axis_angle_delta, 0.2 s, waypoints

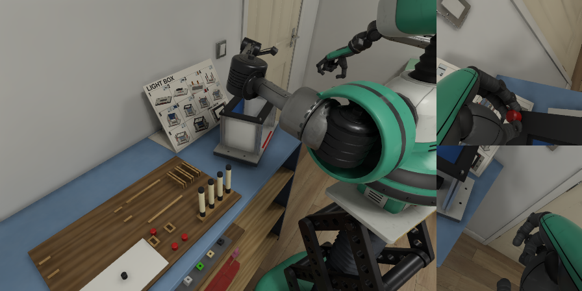R 443 -277 1141, 0 0 -100, 94 35 0, 30, tips 16 16 107, 16 78 108, 7 43 74, -10 40 66, -21 39 60. L 664 0 1087, 0 0 -100, -94 33 0, 8, tips 15 -36 124, 24 -59 125, 6 -59 125, -10 -43 56, -22 -42 51. Base. Camera -204 629 1554, 69 -39 -60, -50 -87 -1

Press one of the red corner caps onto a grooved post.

right gripper: 3.0; thumb: 0.0 0.0 0.0; index: 0.0 0.0 -0.1; middle: 0.0 0.0 0.0; ring: 0.0 0.0 0.0; little: 0.1 0.0 -0.1
left position: 0.0 0.0 -0.2; gripper: 0.0; thumb: 0.1 -1.1 -0.3; index: -0.1 0.7 -0.2; middle: 0.0 0.5 -0.2; ring: 0.0 0.1 0.0; little: 0.0 0.0 0.0
base: 0.0 0.0 0.0
